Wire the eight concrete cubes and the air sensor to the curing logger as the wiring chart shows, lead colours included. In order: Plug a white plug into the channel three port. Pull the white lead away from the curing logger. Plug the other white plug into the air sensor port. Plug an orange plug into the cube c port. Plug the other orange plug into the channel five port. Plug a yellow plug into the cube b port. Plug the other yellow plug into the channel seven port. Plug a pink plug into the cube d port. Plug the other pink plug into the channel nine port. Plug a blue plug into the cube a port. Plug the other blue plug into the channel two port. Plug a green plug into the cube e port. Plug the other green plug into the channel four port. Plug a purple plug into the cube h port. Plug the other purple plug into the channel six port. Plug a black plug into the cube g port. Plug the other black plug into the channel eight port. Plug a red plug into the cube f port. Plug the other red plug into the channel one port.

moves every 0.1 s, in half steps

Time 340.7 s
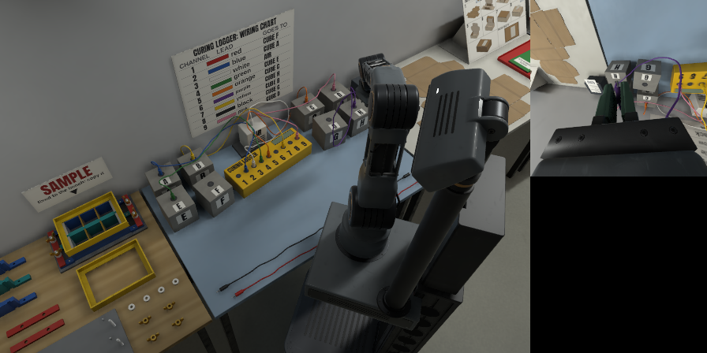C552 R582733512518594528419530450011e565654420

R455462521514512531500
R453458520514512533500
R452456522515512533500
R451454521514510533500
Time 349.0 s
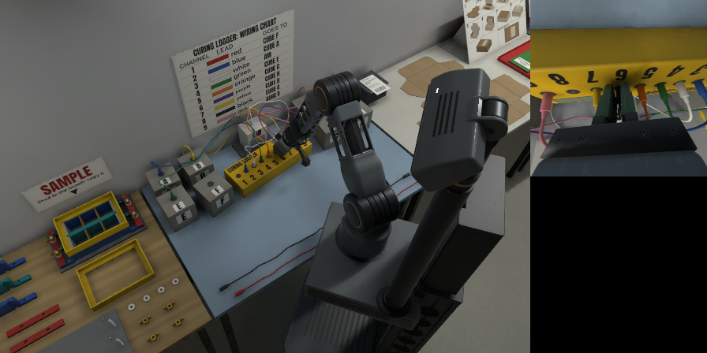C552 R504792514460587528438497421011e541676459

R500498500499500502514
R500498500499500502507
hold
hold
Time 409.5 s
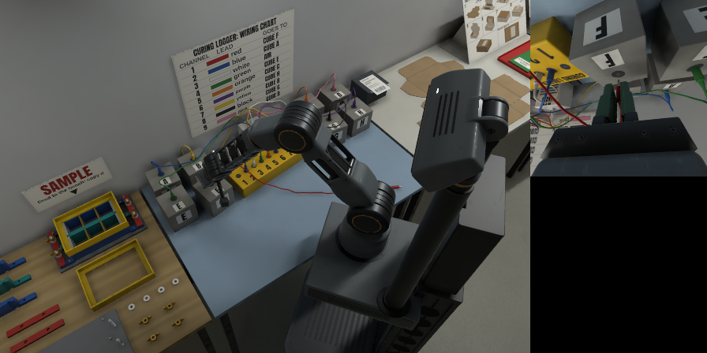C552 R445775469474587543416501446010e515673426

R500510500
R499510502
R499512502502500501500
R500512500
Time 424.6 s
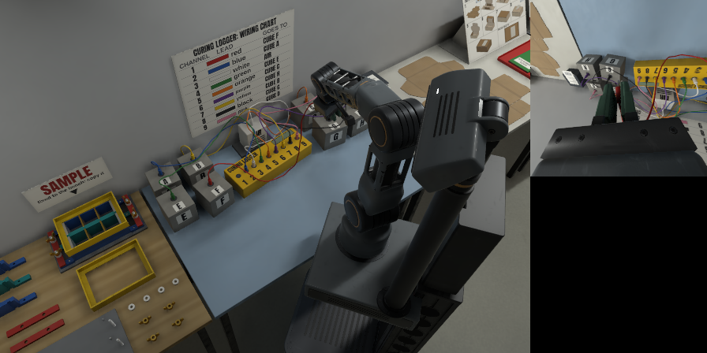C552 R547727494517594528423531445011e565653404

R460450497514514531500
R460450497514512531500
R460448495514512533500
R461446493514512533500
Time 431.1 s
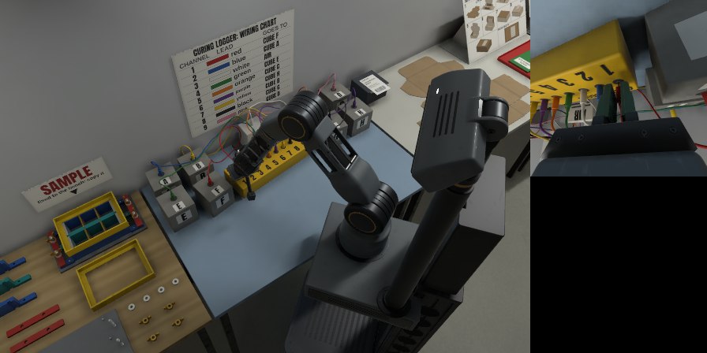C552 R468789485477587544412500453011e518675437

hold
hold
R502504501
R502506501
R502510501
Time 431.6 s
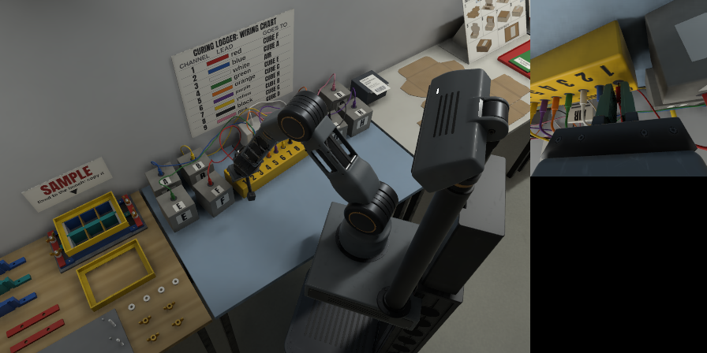C552 R468789485477587544412500453011e518675438

R502512501
R502512501
R502516501
R502518501
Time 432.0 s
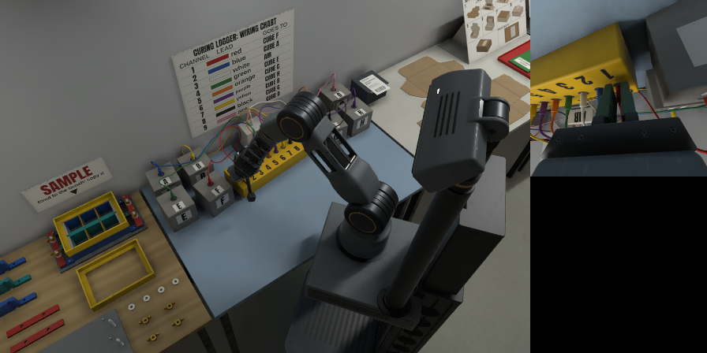C552 R468791485476587544412500453011e517676438

R502520501
R502516501
R502516501
hold
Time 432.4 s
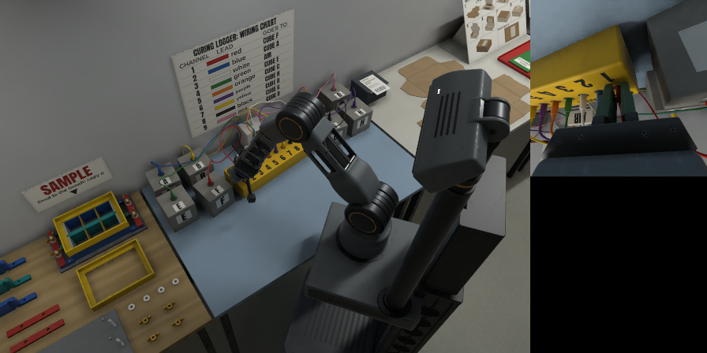C552 R468792485476586545412500453011e517677438

hold
R502512501
R502506501
R502504501
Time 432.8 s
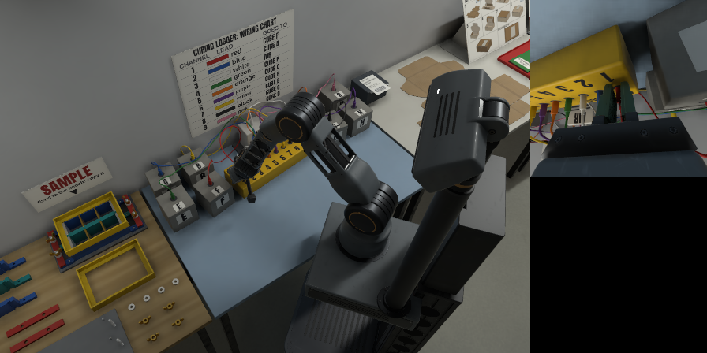C552 R468792485477586545412500453011e517676438

R502500501
R502498501
R502496501
hold
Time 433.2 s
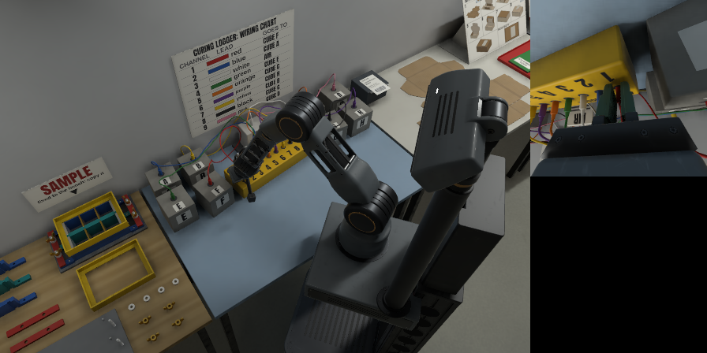C552 R468791485477587544412500453011e517676438

hold
hold
hold
hold
R502498501502500501514
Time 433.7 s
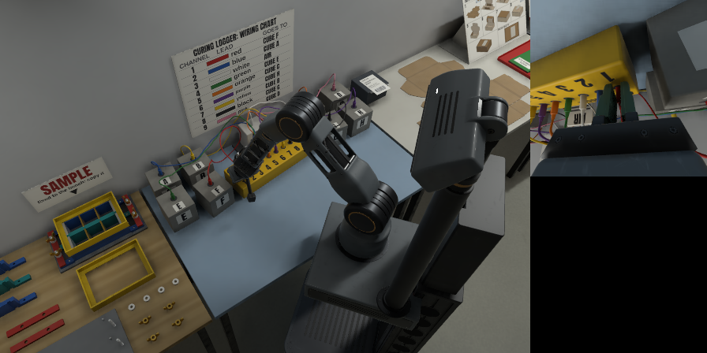C552 R468791485477587543412500453011e517676438

R502498501502500501507
hold
hold
hold
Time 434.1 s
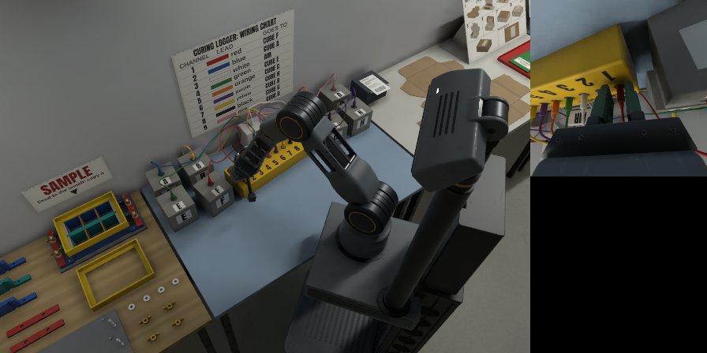C552 R468791485477587544412500453018e517676438

hold
hold
R498500499
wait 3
R501498498
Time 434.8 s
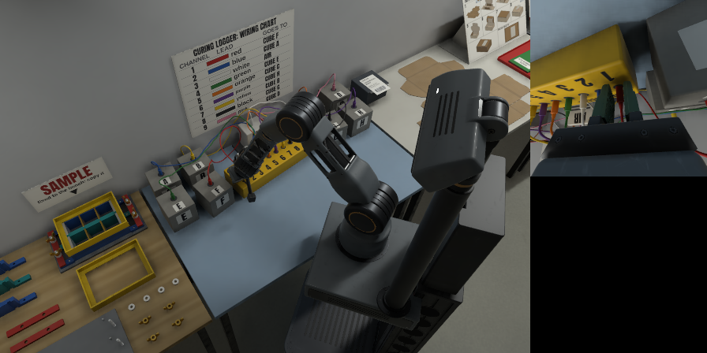C552 R468791485477587544412500453018e517676438

R501496498
R503488495
R506478492
R511466485
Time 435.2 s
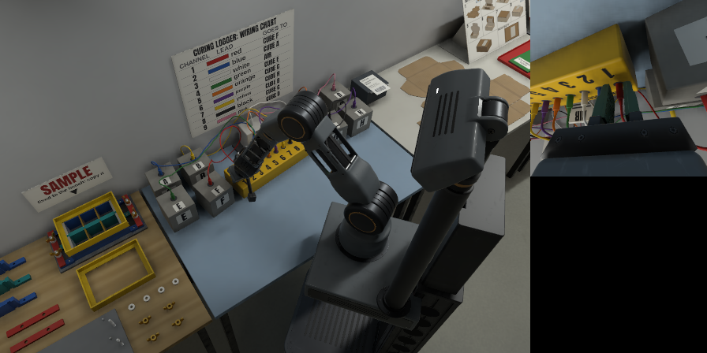C552 R468789484477587544412500453018e519674437

R514458478
R517452468
R520448461498500499504
R522448457
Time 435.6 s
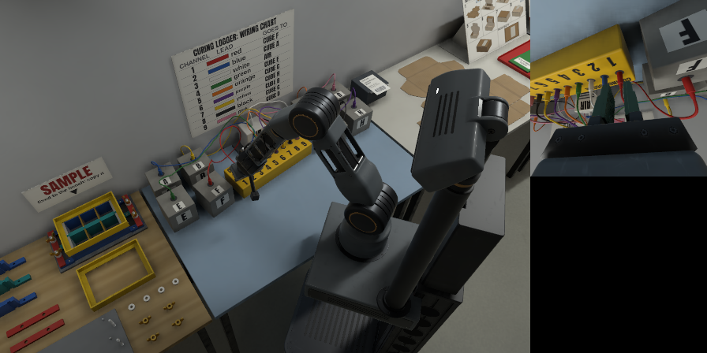C552 R472779478477587544412500453018e526666430

R523448455500500500520
R521454459
R518458466501500498530
R515462472
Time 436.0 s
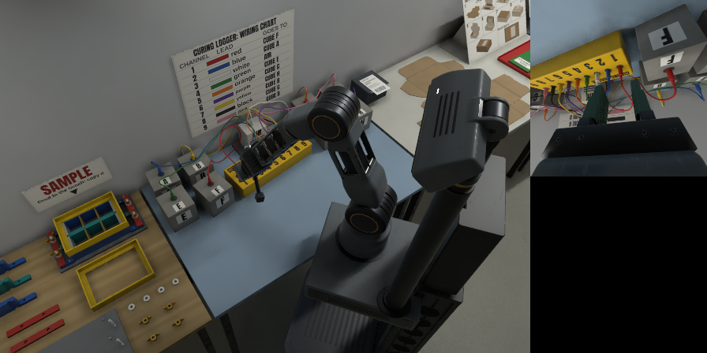C552 R476769469477587544412500453042e535660422

R514462474500500500528
R515462472
R514462474500500500527
R513464475
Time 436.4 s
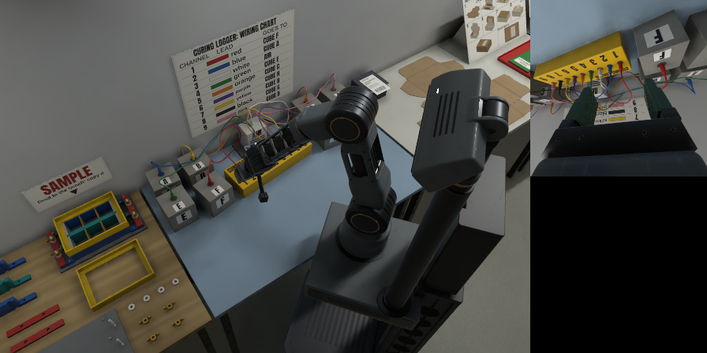C552 R479760463477587544412500453078e544656416

R513466477498500499516
R511474481
R507480485
R503488493
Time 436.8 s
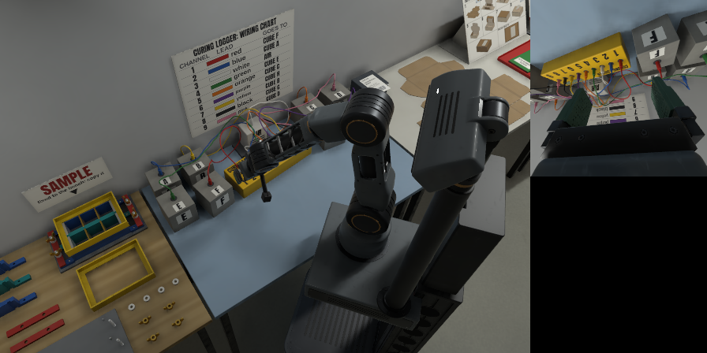C552 R482754459477587544412500453094e551654413

R502494496
hold
hold
hold
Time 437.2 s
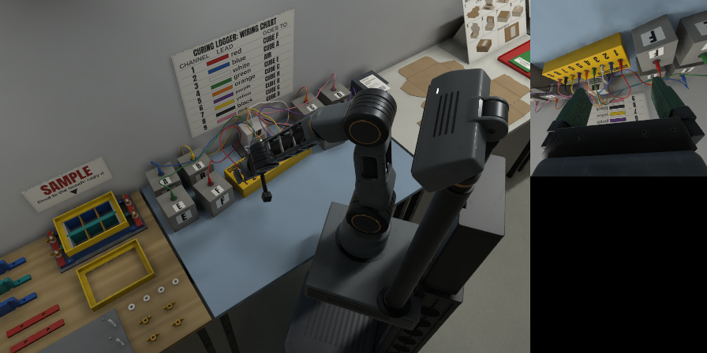C552 R482754459477587544412500453094e552654412

hold
hold
hold
hold
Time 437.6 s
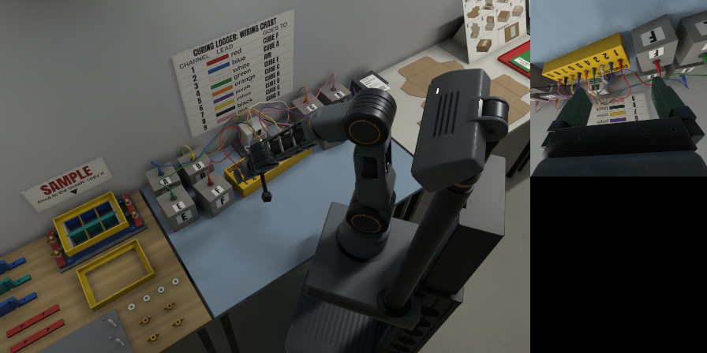C552 R482754459477587544412500453094e552654412

hold
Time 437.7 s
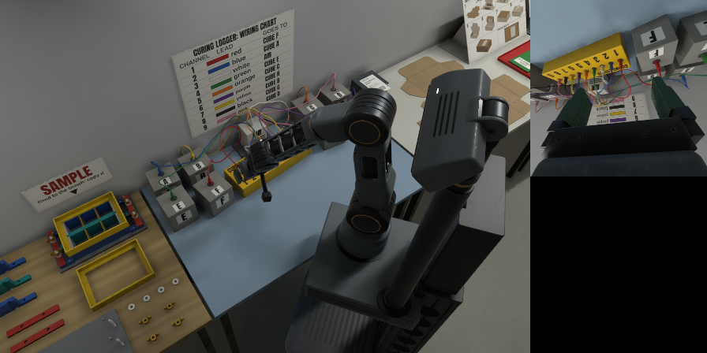C552 R482754459477587544412500453094e552654412

hold
hold
hold
hold
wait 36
done
